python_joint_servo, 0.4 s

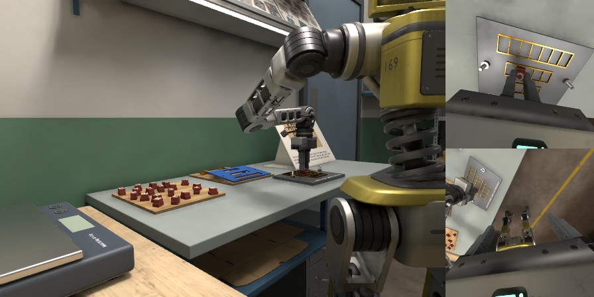R joints 107 35 -72 102 -69 113 -106, 382 -129 374, 0 0 -100, 0 -100 0, 110. L joints 57 25 -67 85 -119 95 95, 475 113 46, -1 0 -100, 68 -74 0, 17. Torso joints 481. Base. Camera -623 392 227, 99 4 -9, 4 -100 -2
right.servo_j([1.868, 0.608, -1.265, 1.788, -1.203, 1.966, -1.848])
right.gripper.move(0.110)
left.servo_j([1.004, 0.440, -1.170, 1.486, -2.085, 1.650, 1.664])
left.gripper.move(0.017)
torso.move(0.481)
base.move(0.000, 0.000, 0.000)

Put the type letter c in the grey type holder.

left.servo_j([0.993, 0.439, -1.176, 1.477, -2.095, 1.633, 1.659])
left.gripper.move(0.010)
